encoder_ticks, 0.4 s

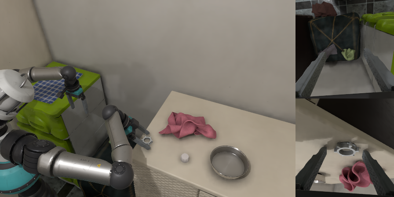R joints 58 81 -54 128 -129 106 -82, 364 -415 17, 30 -54 -79, 87 49 0, 76. L joints 93 19 -83 94 94 -98 75, 401 -1 17, 0 0 -100, 0 100 0, 80. Torso joints 166. Camera -253 -767 878, 66 36 -65, 45 -89 -4
2712,2964,1436,3501,582,3249,1119,76,3108,2267,1104,3113,3112,935,2899,80,166

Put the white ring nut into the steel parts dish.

2706,2967,1432,3502,575,3239,1123,36,3108,2266,1104,3112,3112,935,2899,80,166
